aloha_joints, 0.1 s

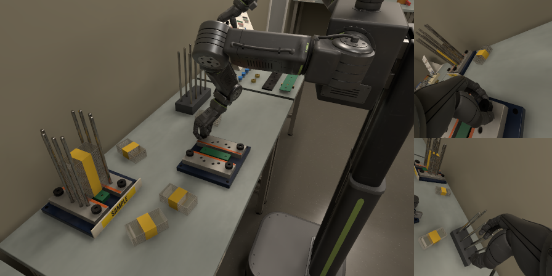R joints 127 54 -121 119 83 -51 45, 507 -167 334, 0 0 -100, 92 40 0, 38, tips 13 14 104, 20 65 106, 5 65 105, -8 34 55, -18 32 50. L joints 95 10 -138 102 63 -75 156, 469 117 55, 0 1 -100, -62 -79 0, 21, tips 14 -21 105, 20 -55 105, 5 -55 106, -8 -34 49, -18 -34 44. Torso joints 843. Base. Camera 103 882 691, 33 -72 -61, -91 -42 1
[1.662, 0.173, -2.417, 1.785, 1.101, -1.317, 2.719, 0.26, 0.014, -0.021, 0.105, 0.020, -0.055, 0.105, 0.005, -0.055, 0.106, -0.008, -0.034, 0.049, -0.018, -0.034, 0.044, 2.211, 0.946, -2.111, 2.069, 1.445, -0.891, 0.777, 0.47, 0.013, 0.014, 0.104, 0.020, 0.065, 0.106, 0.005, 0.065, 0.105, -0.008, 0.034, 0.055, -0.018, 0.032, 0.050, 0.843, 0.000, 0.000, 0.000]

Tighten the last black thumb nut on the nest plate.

[1.662, 0.252, -2.440, 1.884, 0.846, -1.243, 2.569, 0.08, 0.014, -0.038, 0.100, 0.019, -0.047, 0.103, 0.004, -0.046, 0.102, -0.008, -0.035, 0.048, -0.018, -0.034, 0.043, 2.206, 0.946, -2.115, 2.071, 1.435, -0.886, 0.782, 0.47, 0.013, 0.014, 0.104, 0.019, 0.065, 0.106, 0.005, 0.065, 0.105, -0.008, 0.034, 0.055, -0.018, 0.032, 0.050, 0.847, 0.000, 0.000, 0.000]
